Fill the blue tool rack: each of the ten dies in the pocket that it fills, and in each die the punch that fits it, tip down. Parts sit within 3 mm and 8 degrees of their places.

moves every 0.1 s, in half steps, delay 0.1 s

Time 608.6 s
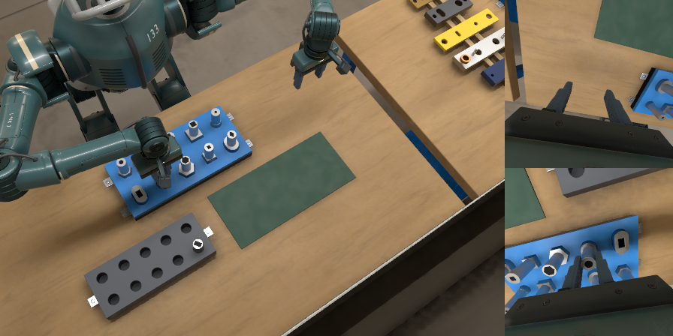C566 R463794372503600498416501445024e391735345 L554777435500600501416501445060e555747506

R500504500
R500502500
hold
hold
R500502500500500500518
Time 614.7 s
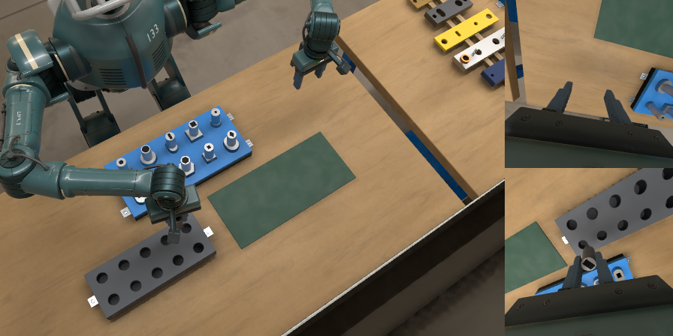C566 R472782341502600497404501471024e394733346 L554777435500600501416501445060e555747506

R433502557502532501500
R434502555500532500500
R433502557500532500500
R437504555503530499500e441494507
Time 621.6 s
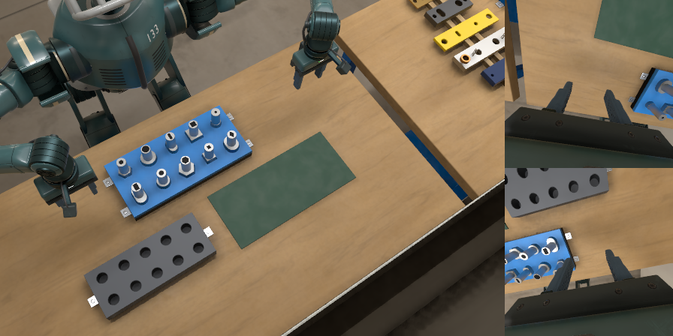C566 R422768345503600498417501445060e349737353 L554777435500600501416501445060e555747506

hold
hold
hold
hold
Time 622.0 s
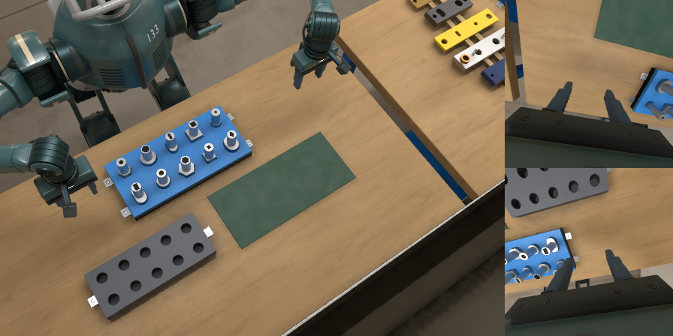C566 R422768345503600498417501445060e349737353 L554777435500600501416501445060e555747506

done
